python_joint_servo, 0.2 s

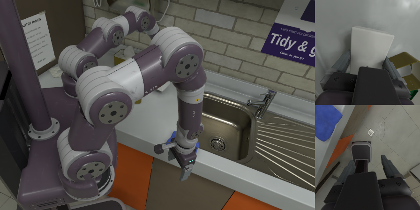R joints -11 20 33 112 2 14 0, 361 -127 141, 0 1 -100, 16 -99 -1, 80. L joints 38 64 9 63 0 43 -85, 472 507 86, 0 1 -100, -74 -67 -1, 91. Torso joints 880. Base. Camera 93 -509 833, 28 69 -67, 95 -28 11
right.servo_j([-0.191, 0.353, 0.581, 1.959, 0.032, 0.242, 0.002])
right.gripper.move(0.080)
left.servo_j([0.655, 1.122, 0.159, 1.101, -0.007, 0.752, -1.484])
left.gripper.move(0.091)
torso.move(0.880)
base.move(0.000, 0.000, 0.000)

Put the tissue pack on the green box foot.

right.servo_j([-0.190, 0.353, 0.581, 1.958, 0.034, 0.242, -0.001])
left.servo_j([0.596, 0.989, 0.203, 1.233, -0.005, 0.712, -1.467])
left.gripper.move(0.083)
